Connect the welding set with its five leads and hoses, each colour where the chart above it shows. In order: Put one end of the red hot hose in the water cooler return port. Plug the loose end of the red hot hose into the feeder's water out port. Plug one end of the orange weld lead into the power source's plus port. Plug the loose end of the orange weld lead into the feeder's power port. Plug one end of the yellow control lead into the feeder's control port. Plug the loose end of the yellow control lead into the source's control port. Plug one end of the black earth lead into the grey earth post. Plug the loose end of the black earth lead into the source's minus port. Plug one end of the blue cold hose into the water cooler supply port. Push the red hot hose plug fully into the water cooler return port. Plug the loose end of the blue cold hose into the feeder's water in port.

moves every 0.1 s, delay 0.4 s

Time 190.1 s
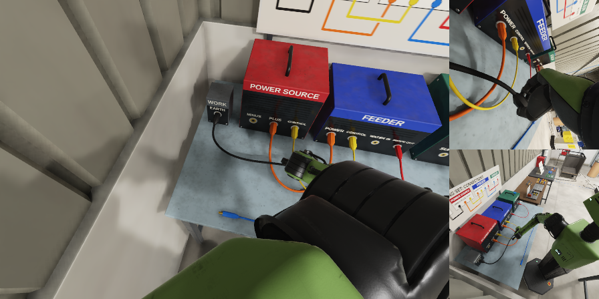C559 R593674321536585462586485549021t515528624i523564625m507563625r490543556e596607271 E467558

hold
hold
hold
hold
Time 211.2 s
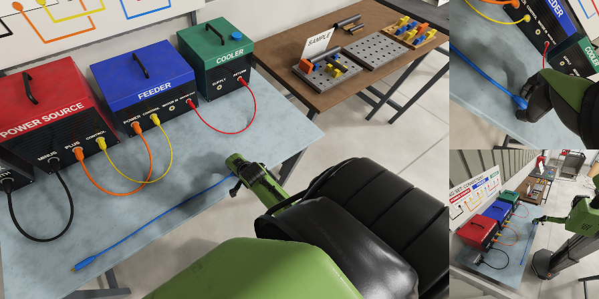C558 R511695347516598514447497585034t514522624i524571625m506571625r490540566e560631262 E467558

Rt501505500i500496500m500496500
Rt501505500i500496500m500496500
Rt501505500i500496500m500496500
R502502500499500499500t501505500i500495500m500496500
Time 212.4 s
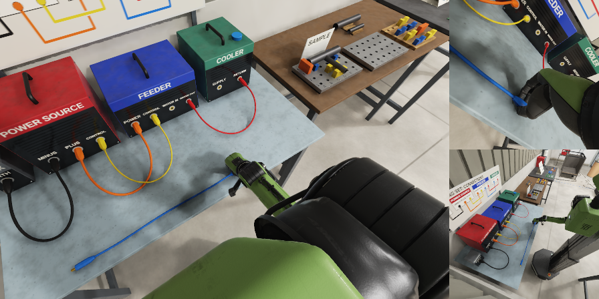C558 R510695348516598514447497585017t515530625i524561627m506562626r490540566e559631263 E467558

Rt505539481i496479490m499483491r500500497
R502502498t505537482r500500497
R502497498500500500500r500500497
R501489499501500500500t507537482i491483493r500500497
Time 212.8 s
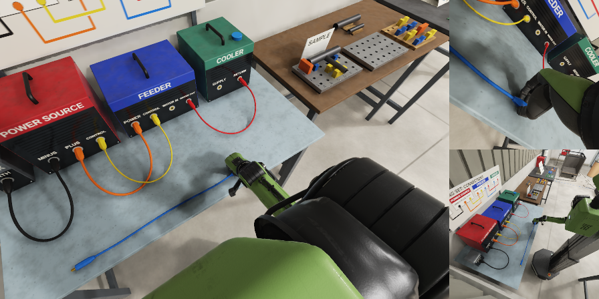C558 R510695348516598514447497585013t515531624i524559626m507560625r490540565e559631263 E467558

R500478502502499500500t508536483i491486494r500500497
R499470504503499500500t508528488i492488495m497487494r500501497
R499466506504499500500t508527489r500501497
R499466508504500501500
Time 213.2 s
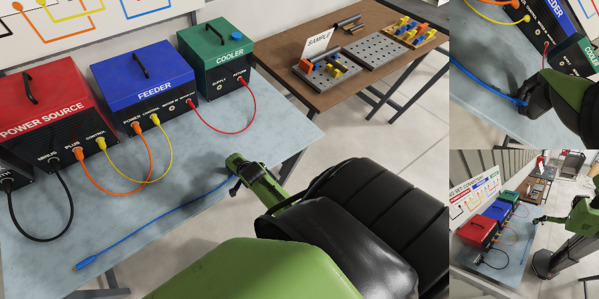C558 R511694347516598514447497585011t512532624i530555625m508560624r490541561e560631262 E467558

R498471507504500501500r500501498
R499477506503499500500i497483493m500489495
R499487503
hold
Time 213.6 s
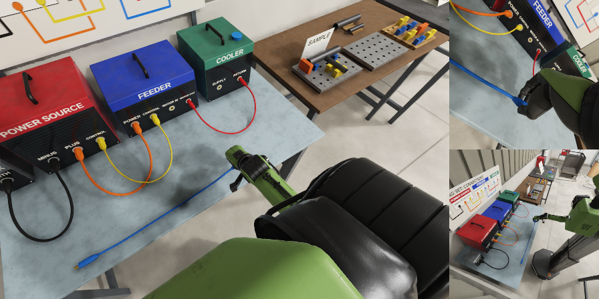C558 R510681350516597519446493584012t514532624i524559626m506560624r490541557e564630263 E467558

hold
R500500500
hold
B508500493
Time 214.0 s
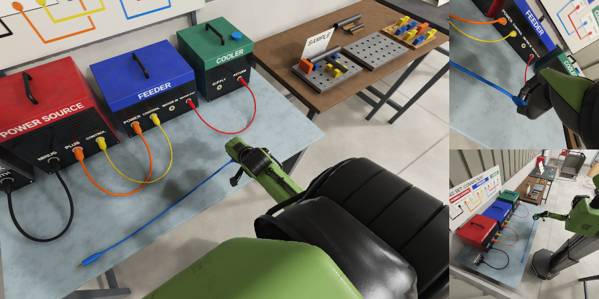C558 R510673351515596522445489583012t515532624i525559626m507559624r490542556e567628265 E467558

B522500481
R500501502 B537499467
B548498458
B554498453
B553498455
B546498460
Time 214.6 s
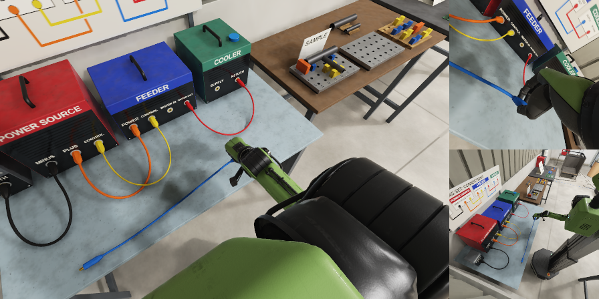C558 R510673352515596523445489583012t515532624i525559626m507559624r490542556e566629267 E467558

B533499471
B517500486
R500498497 B510500497
B519500500
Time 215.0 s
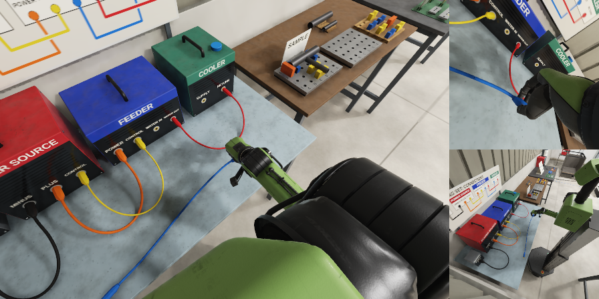C559 R511673351516596522445490583012t515532624i525559626m507559624r490542556e568628264 E467558

B534500499
B547500499
B552500499
B550500499
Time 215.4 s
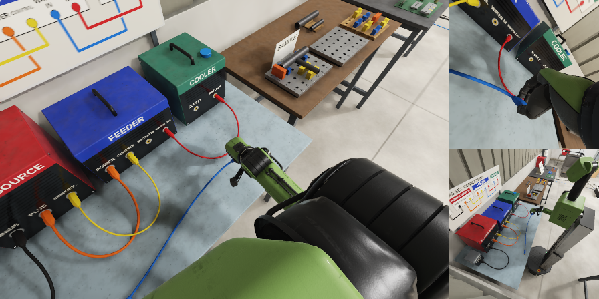C558 R510673351515596522445490583012t515532624i525559626m507559624r490542556e567628265 E467558

B540500499
B525500499
hold
hold
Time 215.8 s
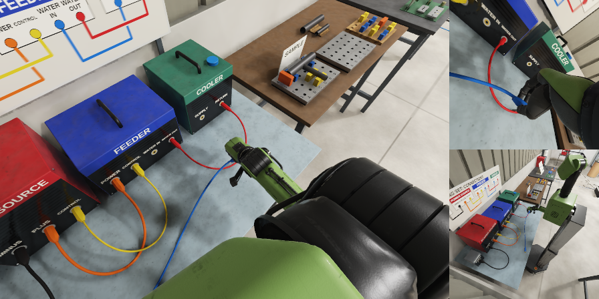C559 R510673351515596522445490583012t515532624i525559626m507559624r490542556e567628264 E467558

hold
hold
hold
R498501502500498497500
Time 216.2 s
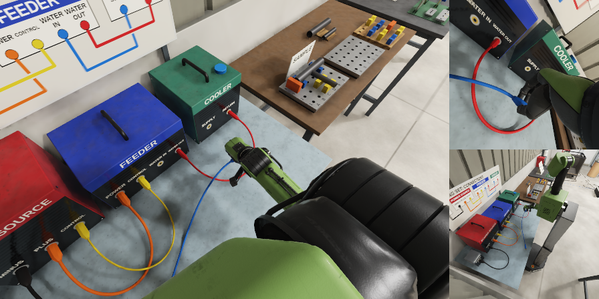C559 R510673351516596522445490583012t515532624i525559626m507559624r490542556e567628264 E467558

R498501502500495493500
R497501503499492489500
R496501504499490487500
R495501505498489486500
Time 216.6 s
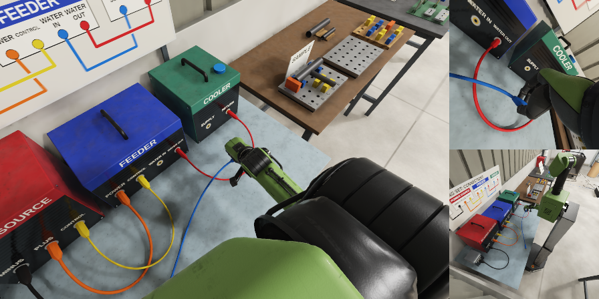C558 R510673352515596522445489583012t515532624i525559626m507559624r490542556e567628265 E467558

R495502506498488486500
R495502506498487486500
R496502505497487486500
R496501504497487487500
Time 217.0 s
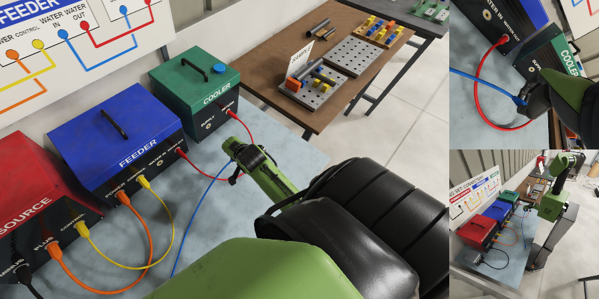C558 R509674353527593524436499577012t515532624i525559626m507559624r490542556e561630267 E467558

R496501504497487487500
R496502505496487488500
R496502505496487488500
R496502505496486488500
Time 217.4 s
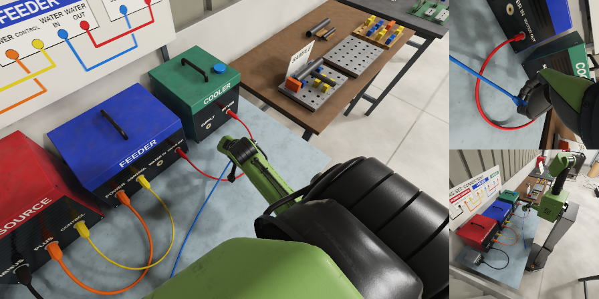C558 R508675355541587527424516563012t515532624i525559626m507559624r490542556e554632271 E467558

R497501504496486489500
R497501504495486489500
R497502505495485489500
R497502505495485490500
